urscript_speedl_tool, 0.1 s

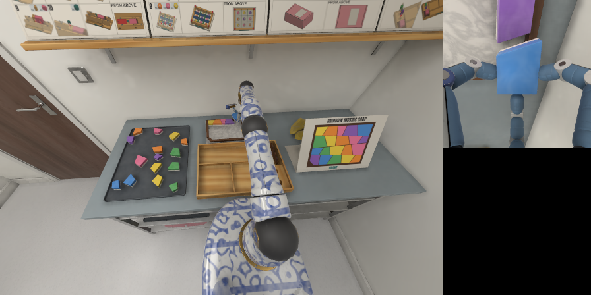R 121 662 776, -3 96 26, 33 -24 91, 43, tips 0 -33 134, 29 18 133, -20 11 129. Base. Camera 744, 0 79 61, 100 0 0

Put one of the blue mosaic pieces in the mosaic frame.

speedl(in_tool([-0.011, -0.005, 0.024, 0.01, 0.07, 0.11]), a=5)
rq_move(204)
set_thumb([0.000, 0.000, 0.000])
set_index([0.000, 0.000, 0.000])
set_middle([0.000, 0.000, 0.000])
set_base([0.000, 0.000, 0.00])
